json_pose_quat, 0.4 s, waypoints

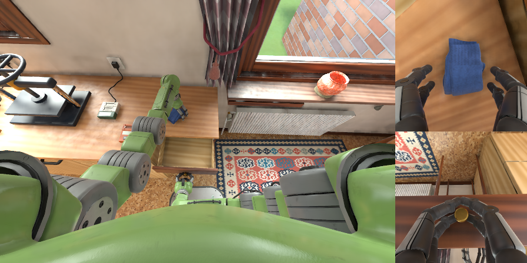R 243 69 654, 67 -3 -75, 4 100 0, 0, tips 18 -6 145, 18 4 146, -18 13 146, -18 -13 145. L 628 121 772, -1 0 -100, 59 81 -1, 110, tips 18 63 147, 18 -63 147, -18 -62 147, -18 63 147. Base. Camera 97 0 1543, 45 -1 -89, -2 -100 0
{"right": {"position": [0.243, 0.069, 0.654], "rotation": [0.357, 0.020, 0.934, -0.006], "gripper": 0.000, "thumb": [0.018, -0.006, 0.145], "index": [0.018, 0.004, 0.146], "middle": [-0.018, 0.013, 0.146], "ring": [-0.018, -0.013, 0.145]}, "left": {"position": [0.628, 0.121, 0.772], "rotation": [0.002, -0.310, -0.951, 0.003], "gripper": 0.110, "thumb": [0.018, 0.063, 0.147], "index": [0.018, -0.063, 0.147], "middle": [-0.018, -0.062, 0.147], "ring": [-0.018, 0.063, 0.147]}, "base": [0.000, 0.000, 0.000]}

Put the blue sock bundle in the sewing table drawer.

{"right": {"position": [0.242, 0.067, 0.655], "rotation": [0.359, 0.021, 0.933, -0.008], "thumb": [0.018, 0.013, 0.134], "index": [0.018, -0.024, 0.127], "middle": [-0.018, -0.015, 0.130], "ring": [-0.018, 0.014, 0.130]}, "left": {"position": [0.628, 0.121, 0.753], "rotation": [0.000, -0.309, -0.951, 0.002], "gripper": 0.111, "index": [0.018, -0.064, 0.147], "middle": [-0.018, -0.063, 0.147], "ring": [-0.018, 0.064, 0.147]}}
